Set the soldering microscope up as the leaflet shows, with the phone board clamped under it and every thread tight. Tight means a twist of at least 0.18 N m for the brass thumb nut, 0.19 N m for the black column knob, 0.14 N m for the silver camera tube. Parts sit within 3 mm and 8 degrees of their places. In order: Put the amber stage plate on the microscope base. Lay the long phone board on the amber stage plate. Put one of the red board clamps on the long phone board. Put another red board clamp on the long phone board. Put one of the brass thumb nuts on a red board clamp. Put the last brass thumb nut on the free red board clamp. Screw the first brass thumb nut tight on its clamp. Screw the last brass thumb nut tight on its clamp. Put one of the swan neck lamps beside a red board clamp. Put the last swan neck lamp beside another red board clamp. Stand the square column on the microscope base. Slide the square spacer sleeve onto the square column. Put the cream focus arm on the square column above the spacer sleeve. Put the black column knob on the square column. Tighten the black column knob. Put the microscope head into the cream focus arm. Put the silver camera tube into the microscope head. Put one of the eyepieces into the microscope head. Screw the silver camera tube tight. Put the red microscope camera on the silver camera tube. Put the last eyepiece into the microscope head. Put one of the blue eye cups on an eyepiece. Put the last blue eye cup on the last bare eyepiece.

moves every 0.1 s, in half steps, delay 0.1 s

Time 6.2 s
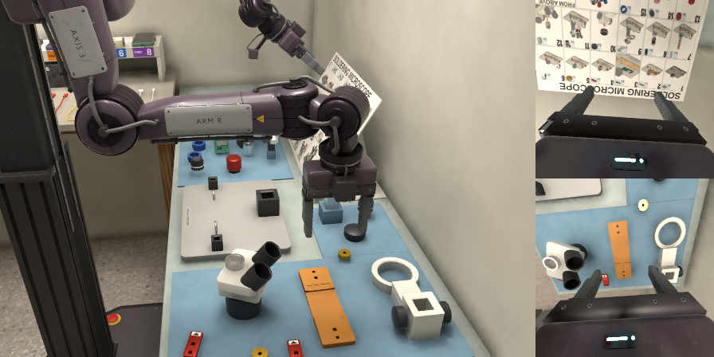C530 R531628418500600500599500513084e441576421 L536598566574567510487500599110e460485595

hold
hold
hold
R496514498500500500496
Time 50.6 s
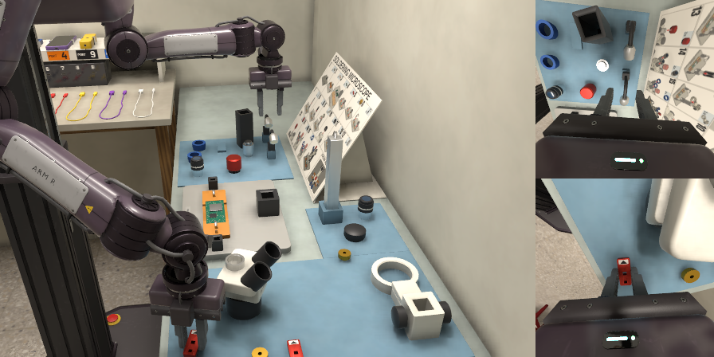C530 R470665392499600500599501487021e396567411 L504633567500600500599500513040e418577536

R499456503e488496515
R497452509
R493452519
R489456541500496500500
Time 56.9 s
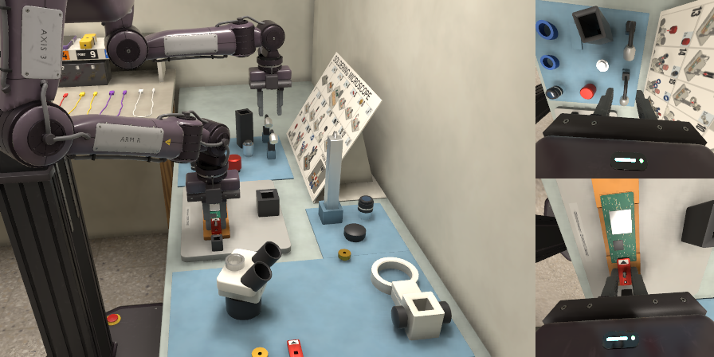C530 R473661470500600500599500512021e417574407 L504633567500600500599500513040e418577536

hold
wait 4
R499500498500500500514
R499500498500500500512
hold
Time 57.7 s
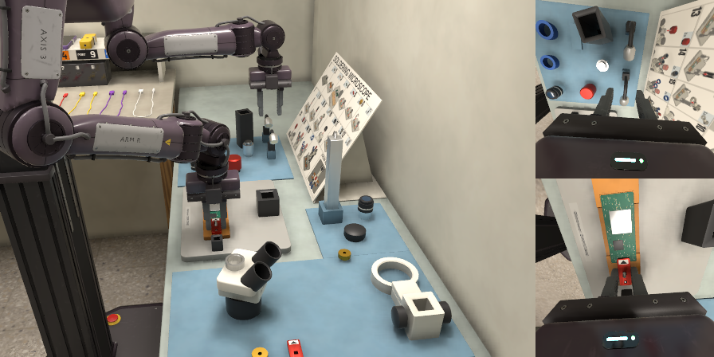C530 R473661470500600500599500512021e417574407 L504633567500600500599500513040e418577536

hold
hold
hold
hold
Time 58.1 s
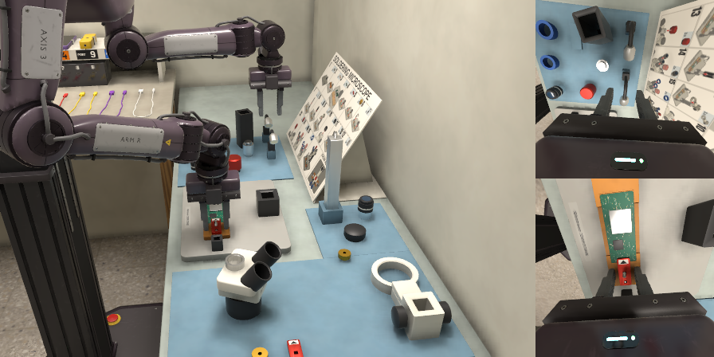C530 R473662470500600500599500512033e417574407 L504633567500600500599500513040e418577536

hold
R497484499
R497466499
R499448498
R501434494
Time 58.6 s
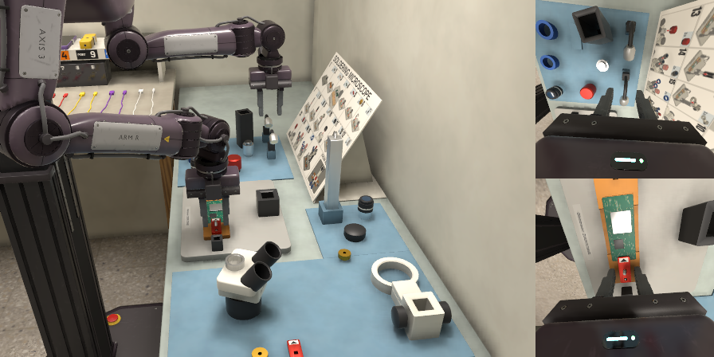C530 R473655470500600500599500512033e415573405 L504633567500600500599500513040e418577536

R505428479
R512432463
R520442443
R528454426
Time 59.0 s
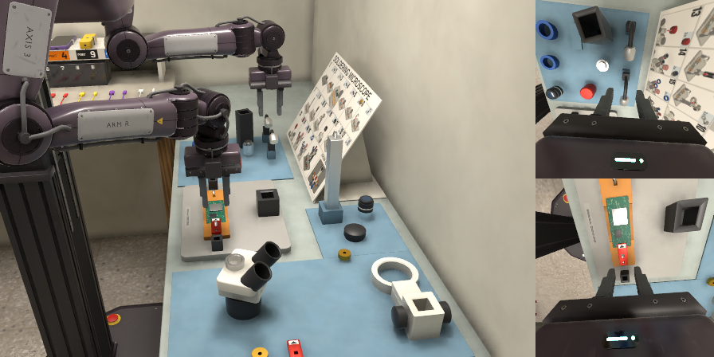C530 R476640463500600500599500512033e408571404 L504633567500600500599500513040e418577536

R531462417
R531462414
R531462417
R535464419500498500500
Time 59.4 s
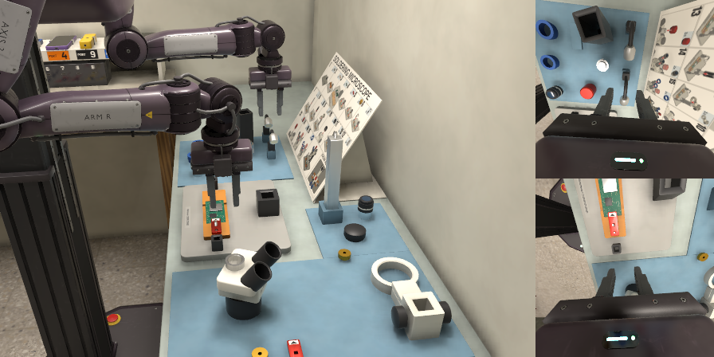C530 R483631444500600500599500512033e398569414 L504633567500600500599500513040e418577536

R536468418
R537476415e525512565
R541486414
R547494416
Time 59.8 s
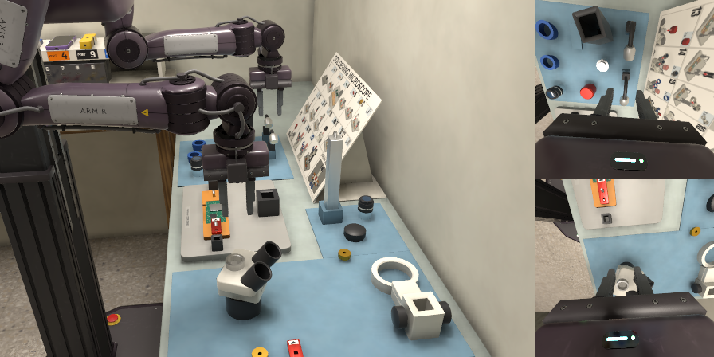C530 R490626428500600501599500513033e402571430 L504633567500600500599500513040e418577536

R548498417
R548500417
R547502416
R547502416
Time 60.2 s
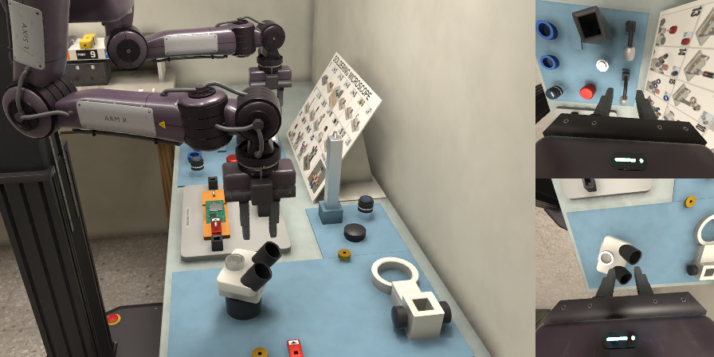C530 R501626409500600501599500513033e417575433 L504633567500600500599500513040e418577536

R544504418
R539510426
R530524441
R520540458
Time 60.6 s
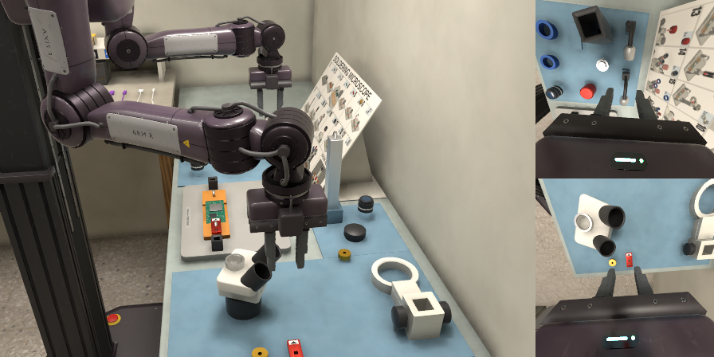C530 R511628392500600501599500513033e430577428 L504633567500600500599500513040e418577536

R510554476
R506564491
R502570499
R497574499
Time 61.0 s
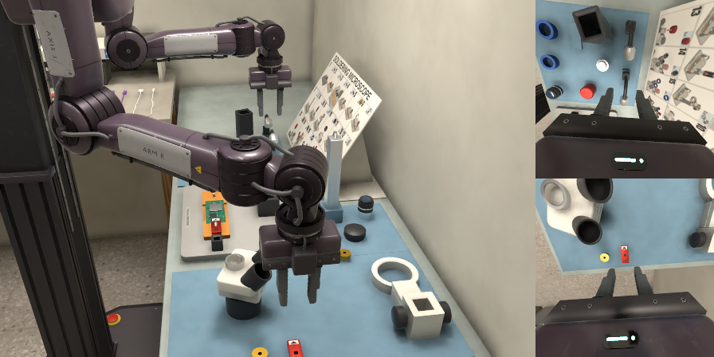C530 R513642387500600501599500513033e431577422 L504633567500600500599500513040e418577536

R496576498e506498469
R496574498
R499562498
R498548501
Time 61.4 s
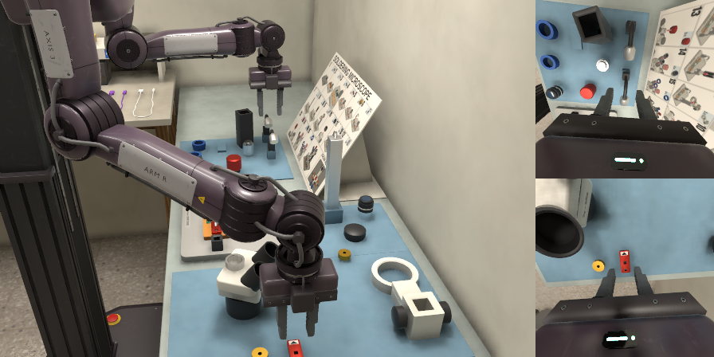C530 R513660387500600500599500513033e433576417 L504633567500600500599500513040e418577536

R498532501
R498520501
R498508501
hold
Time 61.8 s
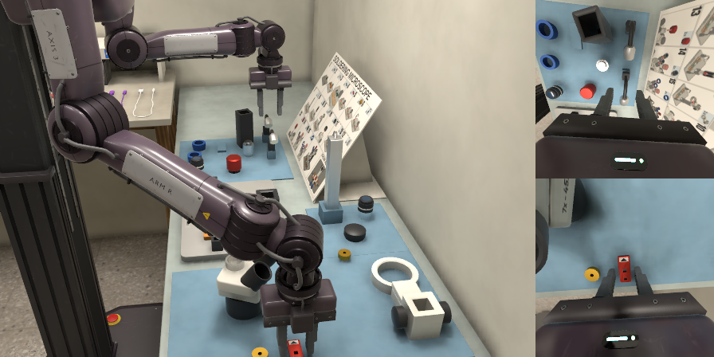C530 R513666387500600500599500513033e435576415 L504633567500600500599500513040e418577536

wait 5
R498498501
hold
hold
R498504501500500500503
R498508501500500500496
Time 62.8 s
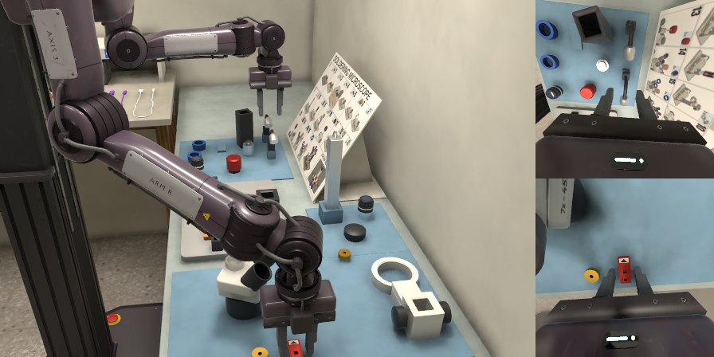C530 R513666387500600500599500513033e435576415 L504633567500600500599500513040e418577536

R500506500
R498504501
hold
hold
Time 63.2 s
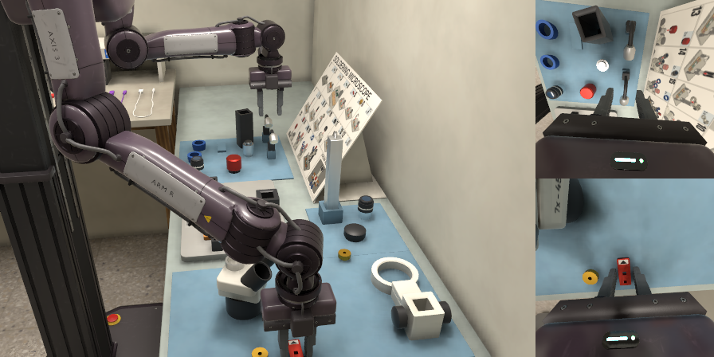C530 R513667387500600500599500513029e435576415 L504633567500600500599500513040e418577536

R498498501500500500479
hold
hold
hold
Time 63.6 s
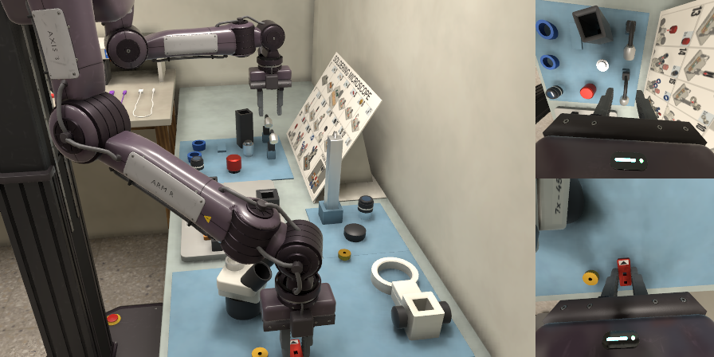C530 R513667387500600500599500513021e435576415 L504633567500600500599500513040e418577536

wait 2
R497486499
R497472499
R497458502
R497444502
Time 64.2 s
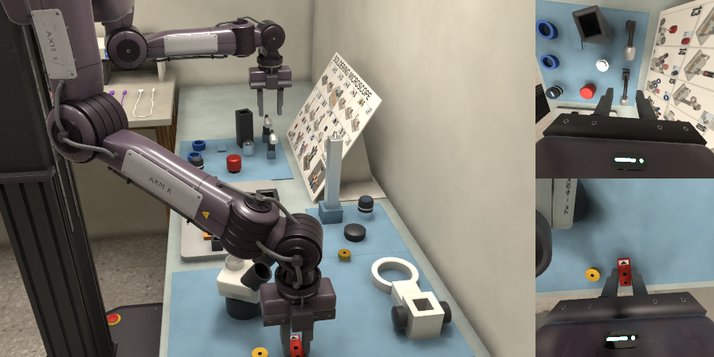C530 R513662387500600500599500513021e433576417 L504633567500600500599500513040e418577536

R498432501
R499426503
R498422501
R497420499
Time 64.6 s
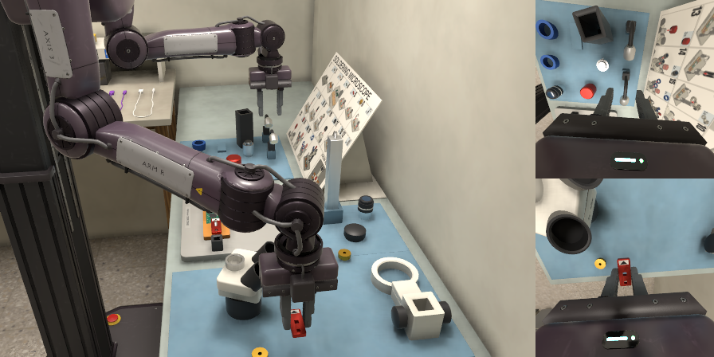C530 R513646387500600500599500513021e431577422 L504633567500600500599500513040e418577536

R499422498
R499426503
R490440521500496500500
R479456541500492500500
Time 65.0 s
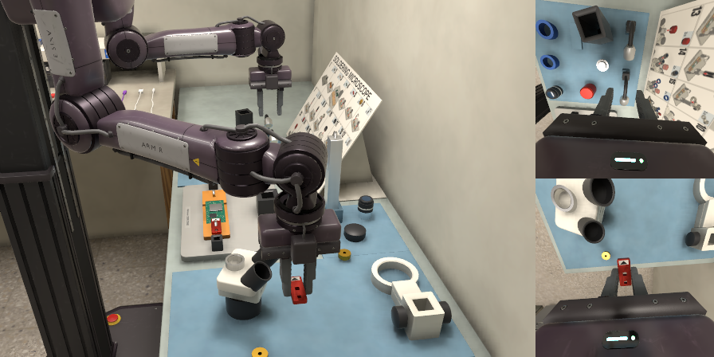C530 R512630389500600500599500515021e431577427 L504633567500600500599500513040e418577536

R466476564498488501500
R457490579498482501500
R452498587500480500500
R455502591502482499500e443490516
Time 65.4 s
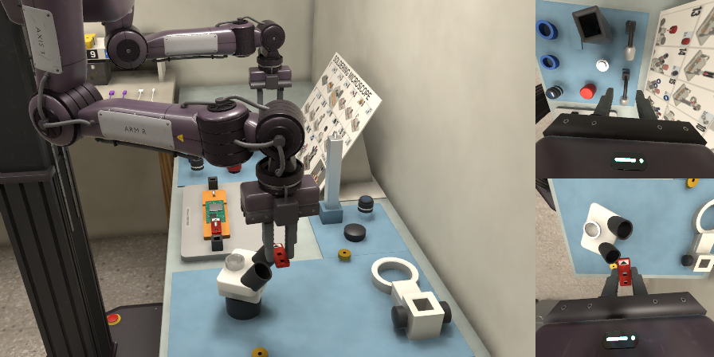C530 R504627406500600499596500527021e418575431 L504633567500600500599500513040e418577536

R456502592503482501500
R457502594501480502500
R458502588500480500500
R460504580500480500500
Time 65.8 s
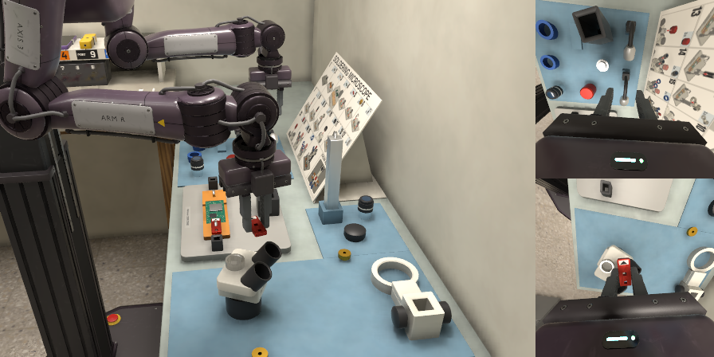C530 R493627428500600499591500542021e405573428 L504633567500600500599500513040e418577536

R466508571503476501500
R472512559503472501500
R479516548500468500500
R482518538500466500500
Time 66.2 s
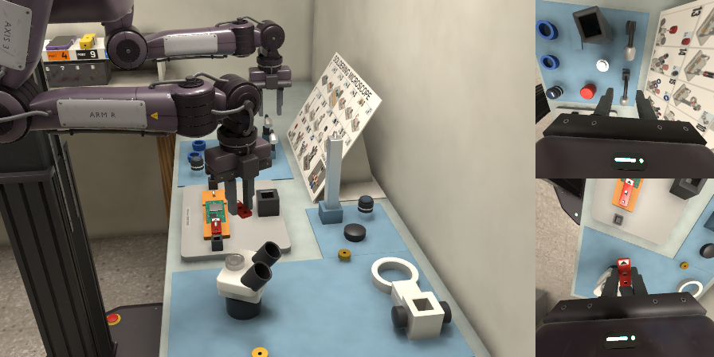C530 R488630441500600499579501562021e402571420 L504633567500600500599500513040e418577536

R485516534501464502500
R486516536502464499500
R486518536502464499500
R483518533500464500500
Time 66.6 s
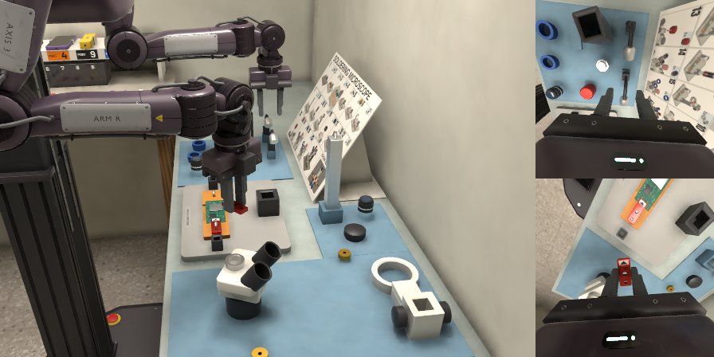C530 R485634449500600499558500581021e403571415 L504633567500600500599500513040e418577536

R483518536500466500500
R483516536500466500500
R486516536501464502500
R486516536501464502500
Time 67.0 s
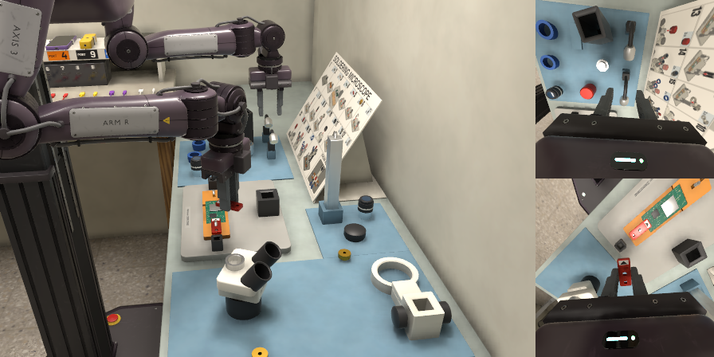C530 R482638456500600499537501593021e408572410 L504633567500600500599500513040e418577536

R483516536500466500500
R483518536502466499500
R483518536502464499500
R483514536500464500500
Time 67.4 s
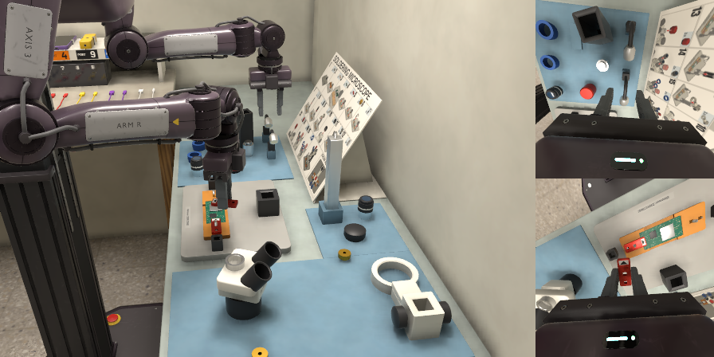C530 R478642465500600499507501600021e415573406 L504633567500600500599500513040e418577536

R483512533500466500500
R485512532501466502500
R488510529501464502500
R490508528500464500500
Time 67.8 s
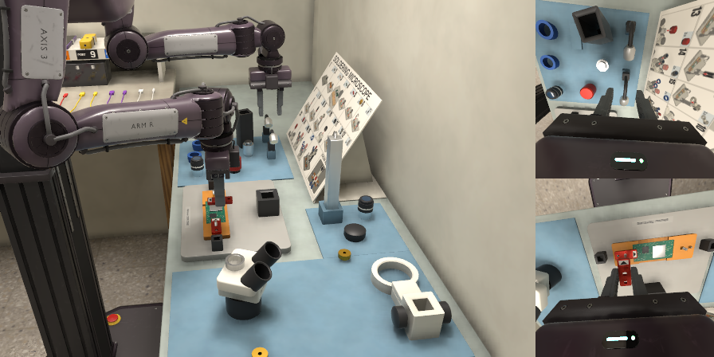C530 R475645473500600499480500598021e421574406 L504633567500600500599500513040e418577536

R492506527500466500500
R493504526500466500500e532504512
R493502526500464500500
R492502524501464502500
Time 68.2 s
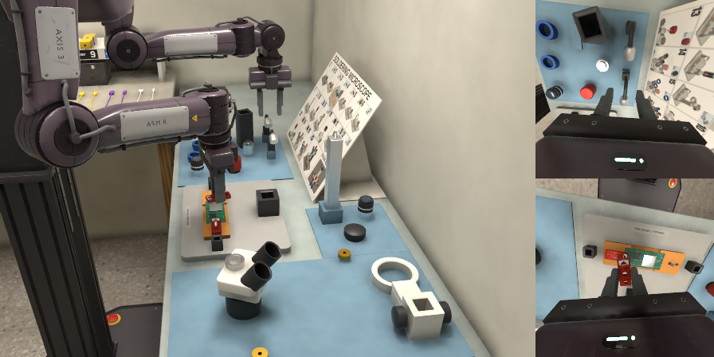C530 R474646478500600499454501589021e428575408 L504633567500600500599500513040e418577536

R491502526501466502500
R493502526502466499500
R492502524502464499500
R494502523500464500500
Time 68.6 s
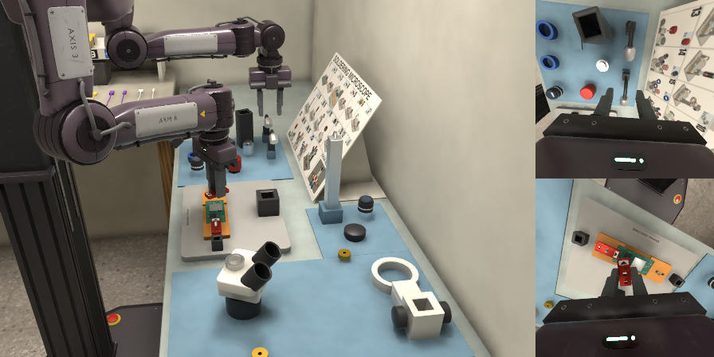C530 R473647484500600500434500575021e433576410 L504633567500600500599500513040e418577536

R494502523500466500500
R492500524500466500500
R492500524500464500500
R495502525500464500500
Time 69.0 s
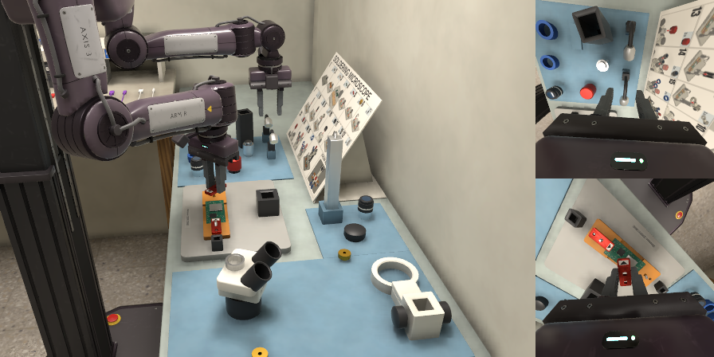C530 R472647489500600500416501554021e438576414 L504633567500600500599500513040e418577536

R492502524501466502500
R492502524501466502500
R494504523500464500500
R494504523500464500500
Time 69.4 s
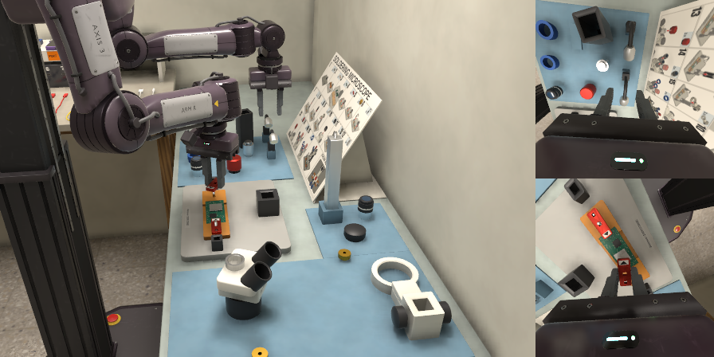C530 R471648495500600500404500529021e444575419 L504633567500600500599500513040e418577536

R493502522500466500500e533494521
R493502522500466500500
R494502523500464500500
R494502523500466500500
